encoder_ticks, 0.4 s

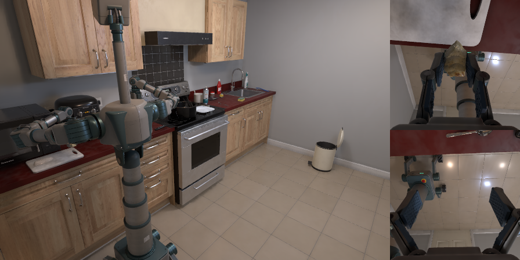R joints 78 59 -54 96 86 -115 34, 478 -384 1162, 0 0 -100, 0 -100 0, 96. L joints 77 31 -75 95 78 -98 64, 507 121 1028, 0 0 -100, 4 -100 0, 32. Torso joints 447. Base. Camera -1015 581 1649, 63 -69 -36, -74 -67 0
2932,2724,1434,3141,3022,736,2430,96,2920,2400,1191,3124,2939,932,2772,32,447,0,0,2048

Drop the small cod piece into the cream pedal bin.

2932,2724,1434,3140,3021,736,2429,96,2915,2450,1208,3248,2965,902,2832,31,447,0,0,2048
